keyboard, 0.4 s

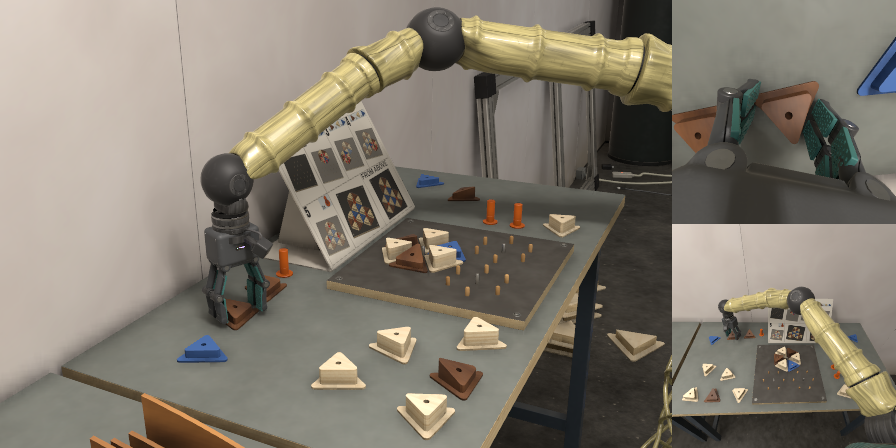R -189 600 1205, 0 100 0, -81 0 -59, 66. Base. Camera 625, -1 35 94, 100 3 0

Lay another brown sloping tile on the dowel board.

> x35
